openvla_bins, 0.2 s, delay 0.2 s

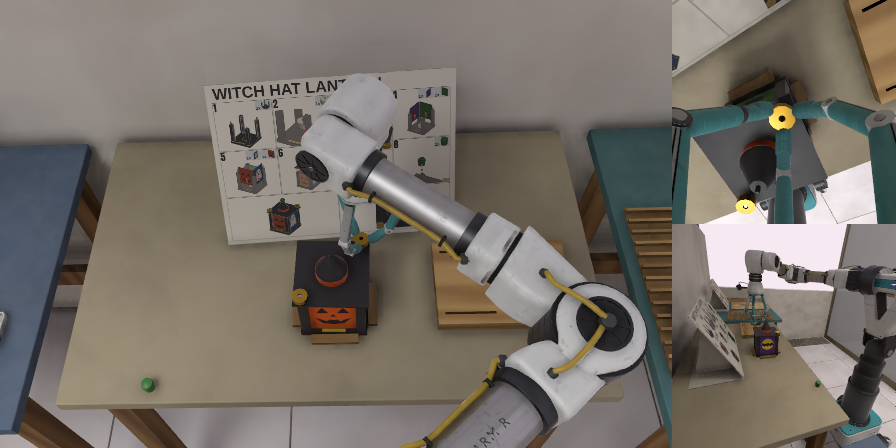R 42 23 1063, 5 55 83, 55 68 -48, 19, tips 0 -18 199, 13 7 199, -13 7 199. Base. Camera 1048, -4 -55 -83

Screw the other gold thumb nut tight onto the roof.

128 129 130 128 128 128 5 128 128 128 128 128 128 128 128 128 128 128 128
